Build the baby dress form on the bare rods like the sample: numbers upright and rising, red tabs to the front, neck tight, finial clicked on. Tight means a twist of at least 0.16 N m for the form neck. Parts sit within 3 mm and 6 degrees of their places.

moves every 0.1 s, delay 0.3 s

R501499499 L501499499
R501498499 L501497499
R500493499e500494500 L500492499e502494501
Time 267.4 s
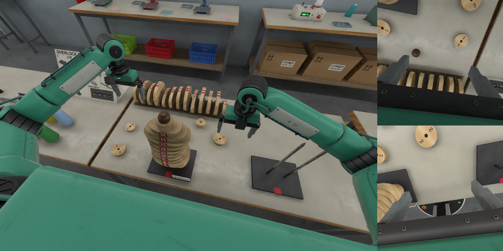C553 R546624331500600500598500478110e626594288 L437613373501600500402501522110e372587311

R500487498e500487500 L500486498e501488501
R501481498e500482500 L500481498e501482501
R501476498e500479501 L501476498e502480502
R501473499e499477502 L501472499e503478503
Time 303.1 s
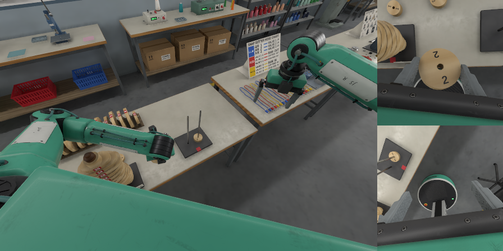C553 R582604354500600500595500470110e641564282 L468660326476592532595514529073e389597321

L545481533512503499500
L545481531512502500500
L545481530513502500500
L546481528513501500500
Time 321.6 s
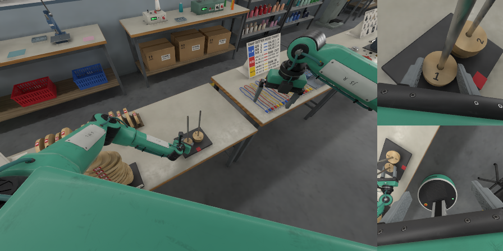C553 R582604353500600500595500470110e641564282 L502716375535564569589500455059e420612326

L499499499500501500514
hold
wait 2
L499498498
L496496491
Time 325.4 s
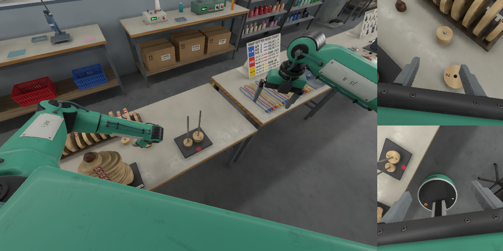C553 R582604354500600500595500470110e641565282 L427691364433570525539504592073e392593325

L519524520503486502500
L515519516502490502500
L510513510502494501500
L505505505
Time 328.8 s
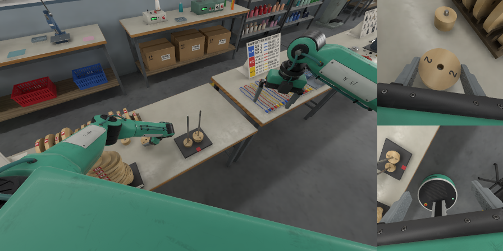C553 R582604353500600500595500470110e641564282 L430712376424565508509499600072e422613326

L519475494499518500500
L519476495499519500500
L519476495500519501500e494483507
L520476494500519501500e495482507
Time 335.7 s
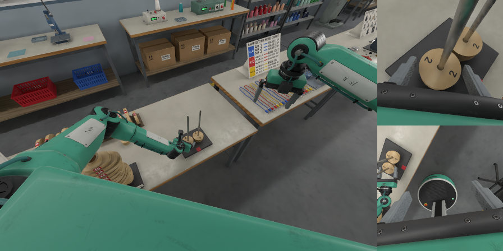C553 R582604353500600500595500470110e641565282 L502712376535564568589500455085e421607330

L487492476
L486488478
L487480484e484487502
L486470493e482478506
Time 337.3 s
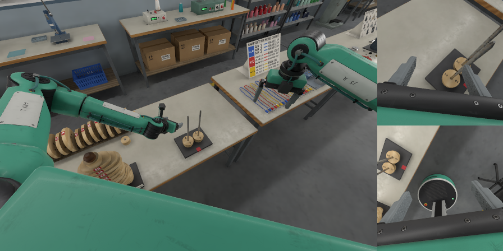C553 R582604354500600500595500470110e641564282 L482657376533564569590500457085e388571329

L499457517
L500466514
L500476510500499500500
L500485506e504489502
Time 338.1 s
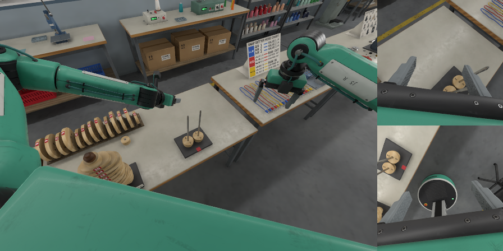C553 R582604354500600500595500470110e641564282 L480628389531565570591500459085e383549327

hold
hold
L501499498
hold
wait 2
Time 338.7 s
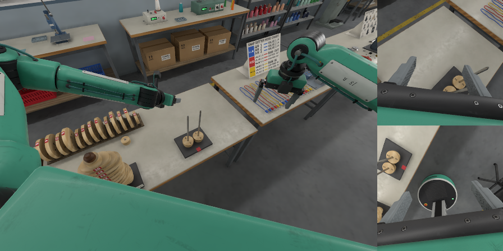C553 R582604353500600500595500470110e641565282 L480628389531565570591500459085e383549327

B498501497
B493506490
B486513479
B479520468
L497497496501500499500 B472527457
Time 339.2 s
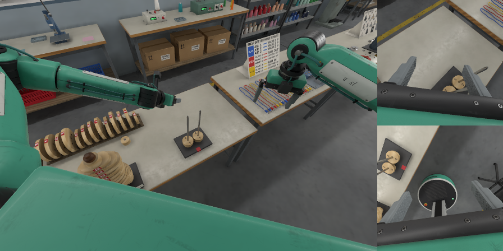C553 R582604353500600500595500470110e641565282 L480628388531565570591500459085e383549327

B466533448
B461538440
L499500500 B457542434
B454546427
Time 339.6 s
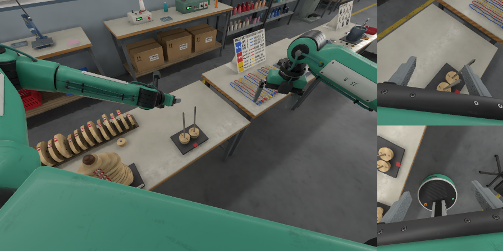C553 R582604353500600500595501470110e641564285 L480628388531564570591500459085e382549325

B453548424
B451550422
B451550422
B453548425
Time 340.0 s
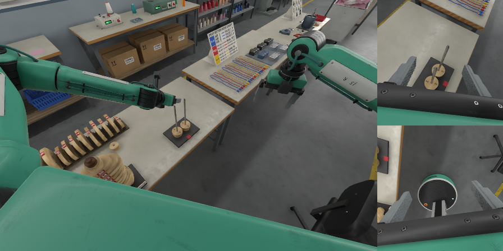C553 R582604353500600500595501470110e641565288 L480628388531564570591500459085e382550326

B454547427
B457543432
B461538439
B466533448
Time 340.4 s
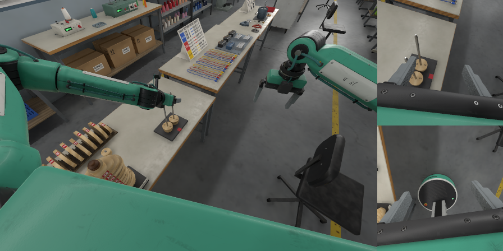C553 R582604354500600500595501470110e642565288 L481628389531564570591500459085e383550327

B472527457
B479520467
B486513478
B493506490
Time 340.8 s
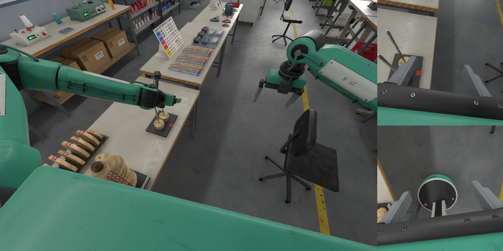C553 R582604354500600500595500470110e642565286 L481628389531564570591500459085e384550328

hold
hold
hold
hold
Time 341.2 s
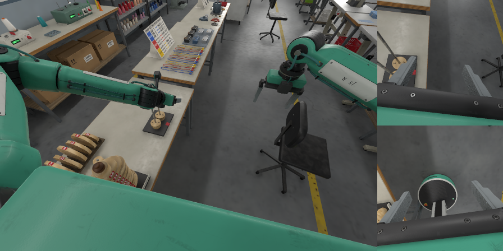C553 R582604354500600500595500470110e642565283 L481628389532564570591499459085e384550328

hold
hold
hold
hold
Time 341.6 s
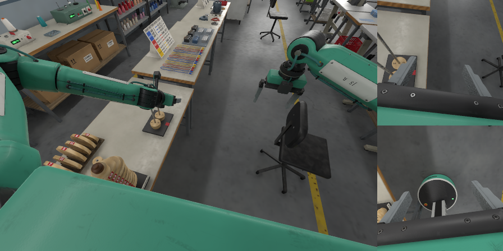C553 R582604353500600500595500470110e641565282 L481628388531564570591500459085e383550327

hold
hold
R500500498
R500503498e499505502 L500503498e501504502
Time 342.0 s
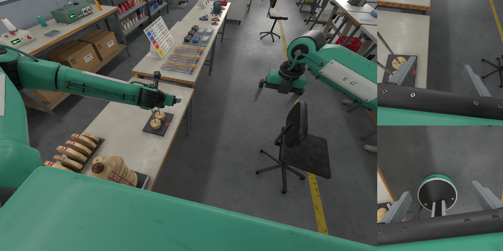C553 R582604354500600500595500470110e641565282 L481628389531564570591500459085e383550327

R500509499e498511502 L500509499e502511501
R500515499e498517502 L500516499e502517501
R500520499e498521502 L500521500e502521501
R500525499e499524501 L500525499e502525502
R500525499e499524501 L500524498e502524502
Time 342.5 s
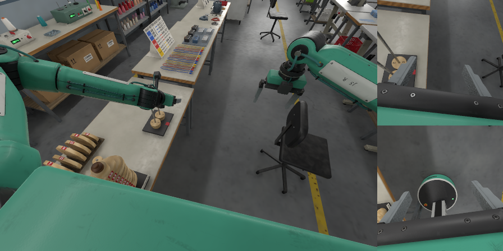C553 R582604354500600500595500470110e641565282 L481628389531564570591500459085e383550327

R500523498e499523501 L500522499e502523502
R500519498e499521502 L500519499e502521501
R500521499e498522502 L500521499e502522501
R500520499e498522502 L500520499e502521501
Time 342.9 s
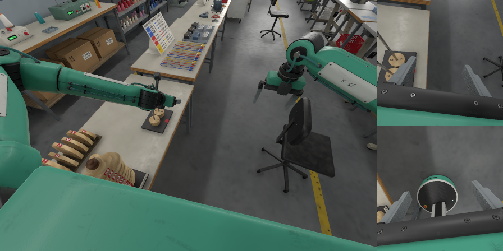C553 R582606354500600500595500470110e641565282 L481630388531564570591499459085e383551327

R500520499e498522502 L500520499e502521501
R500520499e498521502 L500519499e502521501
R500519499e498520502 L500519499e502520501
R499519498e498520502 L499519499e502520501
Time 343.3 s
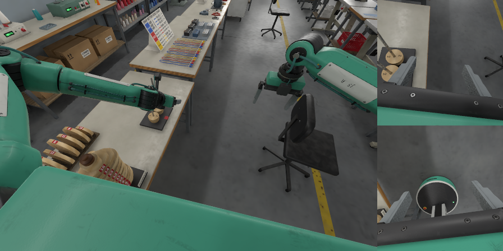C553 R582606354500600500595500470110e641565282 L481630389531564570591499459085e384551328

R499518498e499520502 L500518499e502519501
R500518499e499521502 L500518499e501520501
R501520499e499523502 L500520498e502523501
R500523499e499524502 L500522499e501524501
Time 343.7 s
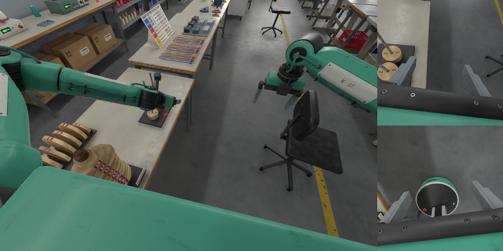C553 R582606354500600500595500470110e641565282 L481630389531564570591500459085e384551328

R500522499e498523502 L500521499e502523501
R500517499e498521502 L500518499e501520501
R500511499e498516502 L500511499e501515500
Re498509503 L500505499
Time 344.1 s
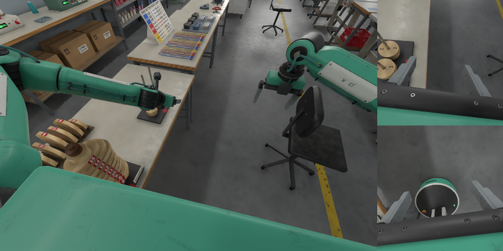C553 R582606354500600500595500470110e641565282 L481629389531564570591500459085e383550328

R500501498
hold
L500500498
R500500499
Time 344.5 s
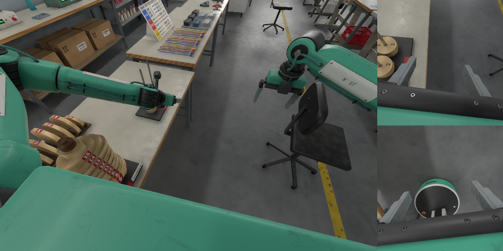C553 R582604354500600500595500470110e641564282 L481628389531564570591500459085e383550327

hold
L500499499
L500497501501501499500
L499493503502503498500
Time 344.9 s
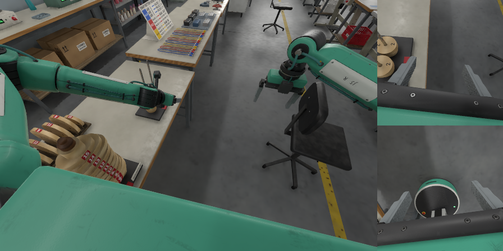C553 R582604354500600500595500470110e641564282 L481628389531564570591500459085e383550327

L498488504504505496500
L497484506505506495500
L495480507507508494500
L492476508509510494500
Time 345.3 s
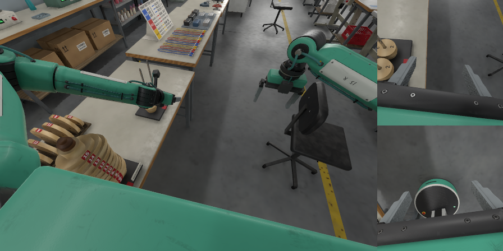C553 R582604354500600500595500470110e641564282 L481626390535562570590499457085e382550326

L489472506510512494500
L485469504511514495500
L480467501513515496500
L475466497515516497500
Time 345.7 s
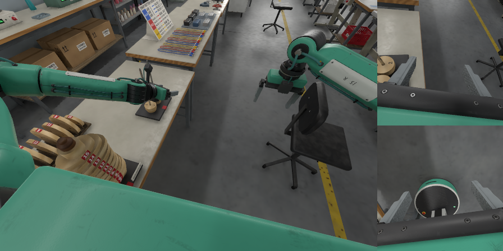C553 R582604354500600500595500470110e641564282 L478617393548551571584497445085e374551320

L470467491516517500500
L464470485516518503500
L459474479516519506500
L454481473516519509500e474507452
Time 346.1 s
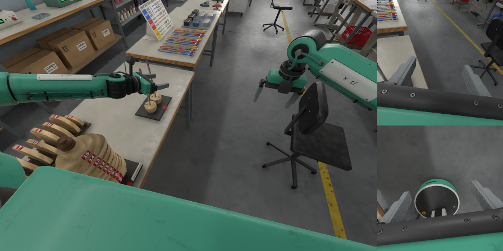C553 R582604354500600500595500470110e641564282 L469603393566534567569505428085e362553307

L449488468514518512500e477508450
L443496463512518515500e480507447
L438502458510517518500e483506445
Re500499501 L434510452507516521500e487504444
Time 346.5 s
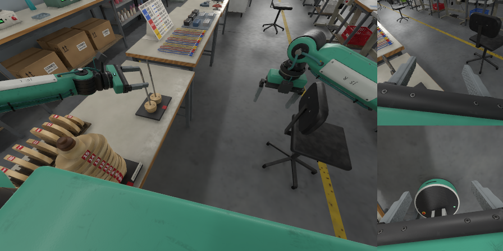C553 R582604354500600500595500470110e641564282 L451594384579528554546530416085e350554287

L430515449504515523500
L426519445501514524500
L425519442498512524500
L425519439494509523500e502501450
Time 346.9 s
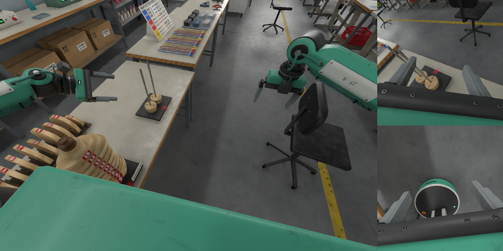C553 R582604354500600500595500470110e641564282 L424597366581544539514550414085e343558262

L426517436491508523500e504504452
L429514435489506522500e506501456
L434510435488504520500e508499458
L441505437487503517500e509499462
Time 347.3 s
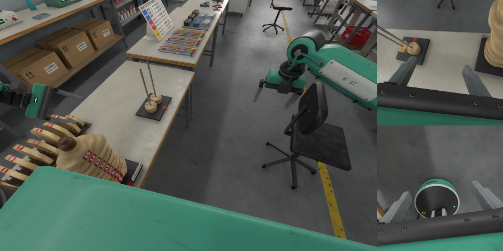C553 R582604354500600500595500470110e641565282 L391606342566571525484546413085e342559238

L448502439487501515500e509497468
L455500443487500513500e509497472
L464498449488500511500e509501475
L472496458490500509500e507498482
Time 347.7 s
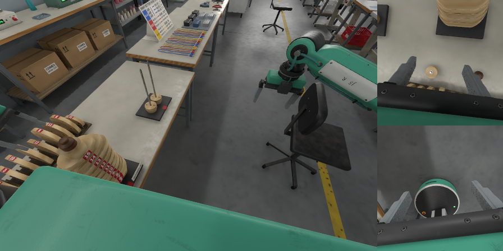C553 R582605354500600500595500470110e641565283 L364610315545589508469524408085e346560219

L479496466492499506500e506497486
L487497476494499504500e504500491
L493497487
L498499495498500501500
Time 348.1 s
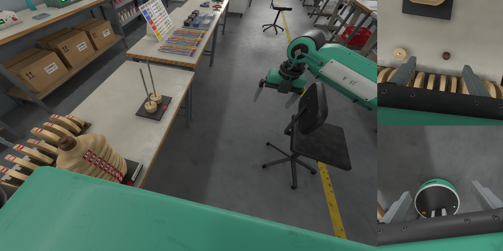C553 R582604354500600500595500470110e641564283 L349609295532595494468505405085e350558207

L500499498499500501500
hold
hold
L495502501500500500460e497492504
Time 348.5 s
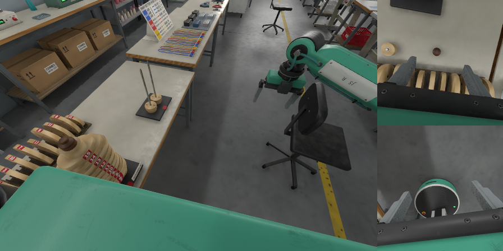C553 R582605354500600500595500470110e641564283 L346609291529595490469500405085e351558204

L487506503500500499460e496485509
L478511506500500498460e494490514
L472515508500499498480
L466519509
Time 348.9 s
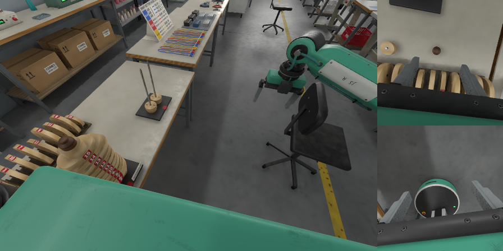C553 R582604354500600500595500470110e641564283 L344609291529595490469500405064e351557205

L461521510500499499500
L460523510500500498500e490506530
L459523511500500498500e490508534
Re499500501 L459522511499499499500e491507537
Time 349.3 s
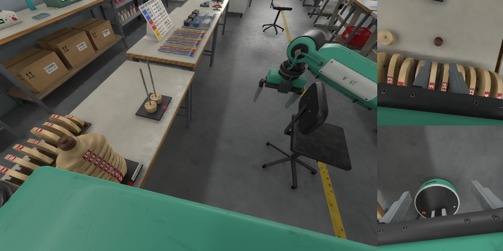C553 R582604354500600500595500470110e641564283 L331616295532594490470500405033e348554212

L461521510499499499500e492507540
L466518509500500499500
L471516507500500499500
L479511506
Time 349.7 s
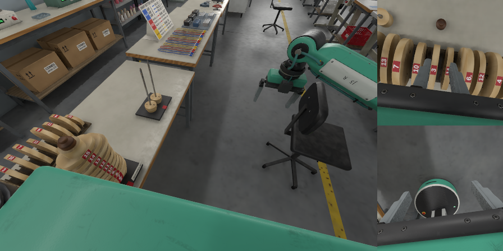C553 R582604354500600500595500470110e642565283 L314626300536593489471500404033e344557226

L486507504
L493503501
L498500499
hold
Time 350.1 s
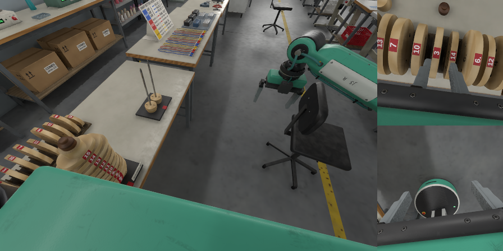C553 R583604354500600500595500470110e642564282 L303633303538592489471500404033e342559240

hold
L505506501
L509513502500499500500
L511519501
L512522499
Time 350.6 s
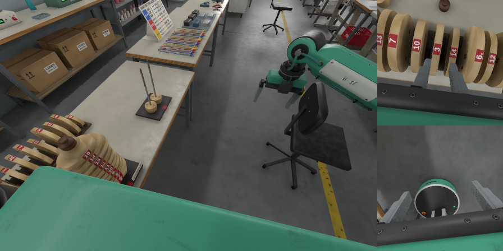C553 R583604354500600500595500470110e642564282 L302634304537592489471500404033e342559242

L512524497500500500500
L511524496
L511523496e500505502
L511522497e500505503
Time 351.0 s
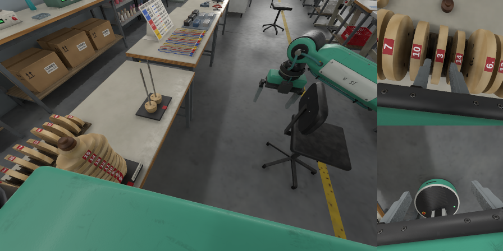C553 R583604354500600500595500470110e642564282 L306643304537592489472500404033e342559243

L509519497e500503504
L507514497e499502506
L504507498e500502503
hold
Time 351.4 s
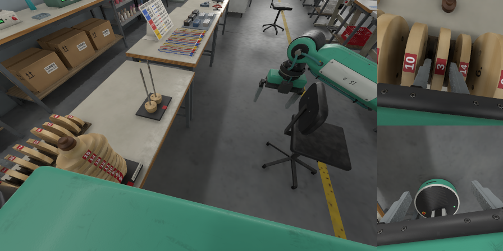C553 R583604354500600500595500470110e642565282 L311654303538592489472500404033e342561243

hold
hold
L501498499500500500467
hold
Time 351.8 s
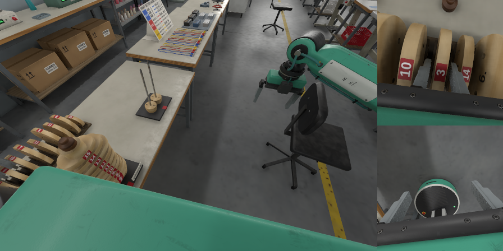C553 R583604354500600500595500470110e642565282 L312657303537592489472500404033e342562244

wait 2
L500497499
L497490500
L494481501
L491473502
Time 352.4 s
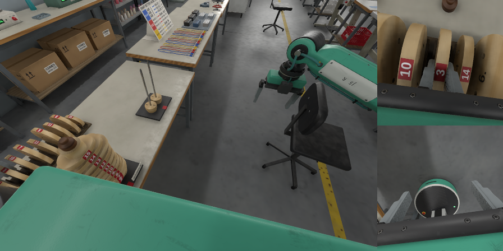C553 R583604354500600500595500470110e642565282 L312657303537592489472500404020e342562244

L490468502
L495466500500498502500e500497489
L503466498501495505500e501497475
L515469495501492509500e504494461
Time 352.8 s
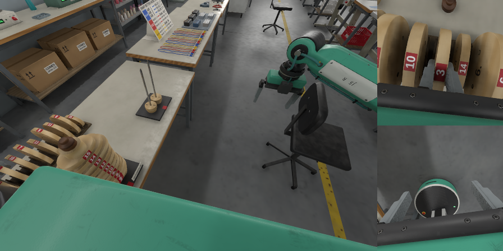C553 R583604354500600500595500470110e642565282 L309650304537592489472500404020e342560243

L525471492502490512500e506491455
L532474492502489514500e508489454
L535476492502487514500e511489459
L537478495503487513500
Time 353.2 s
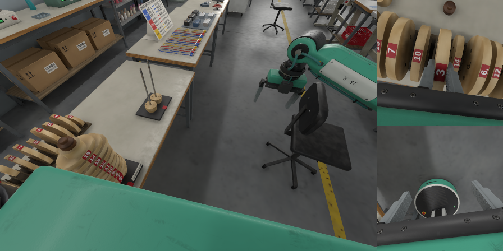C553 R583604354500600500595500470110e642564282 L310637303531595492478499402020e343558232

L538477498504487512500
L540476503504486512500e508490479
L541476507505485511500e506494486
L543475514506485510500e502495495
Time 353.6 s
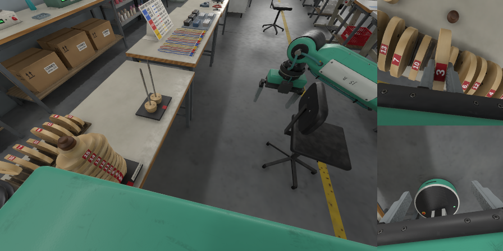C553 R583604354500600500595500470110e641564283 L324626301511599499496499400020e347553214

L544475520507486509500e498497505
L543475526508487507500e494499516
L541478530508487505500e490505525
L539478535509488503500
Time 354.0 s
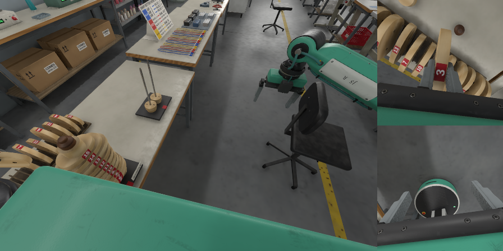C553 R582604354500600500595500470110e641564283 L341617304494600506517507402020e350549208

L537480539510489502500
L535482541510490501500e489507545
L533482544510491500500e490507548
L531483546510492499500e492508551
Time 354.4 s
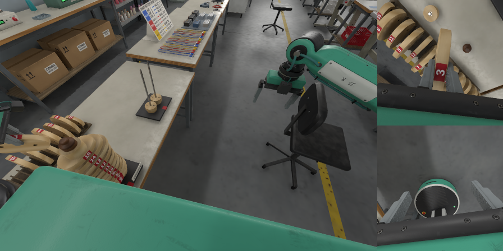C553 R582605354500600500595500470110e641565283 L358609317483597516534521408020e346552217

L530484546511493499500
L531485546511494501500
L532487545512494502500
L533488545512495504500
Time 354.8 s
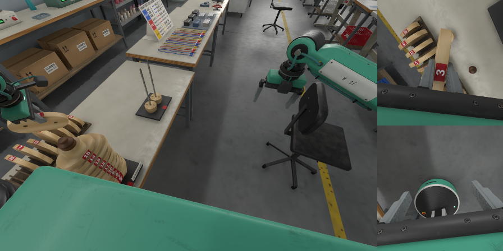C553 R582604354500600500595500470110e641564283 L372601335480594527546533417020e342553236

L533489544512495505500
L535490544513495506500
L535491543513495508500
L536492542513496509500
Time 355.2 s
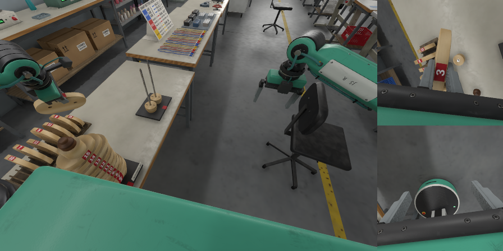C553 R582604354500600500595500470110e641564282 L385596355475588540552547428020e342554258

L537493541513496510500e526505563
L537493540513496511500
L538493540513496513500
L538496538513496513500
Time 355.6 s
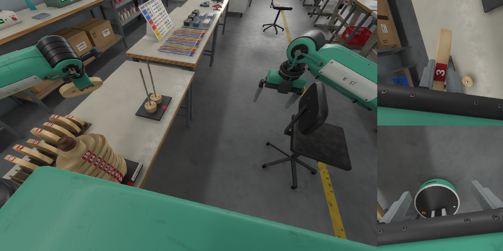C553 R582604354500600500595500470110e641564282 L400593374463577553551564442020e349557284

L538496537513496513500
L537496535512496514500e549497551
L537496533512495514500e551483548
Re499502501 L536496531512496514500e554476543
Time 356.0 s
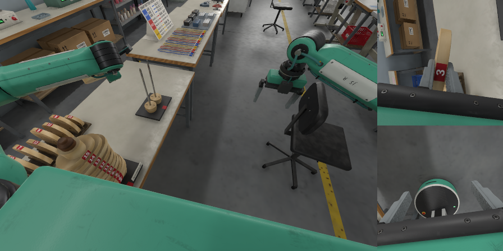C553 R582604354500600500595500470110e641564282 L415591391448558562542581459020e363560308

L536497530512496514500e559474539
L535497529512496514500e565476536
L533497528511495514500e568480531
L530498524509496513500e565483524
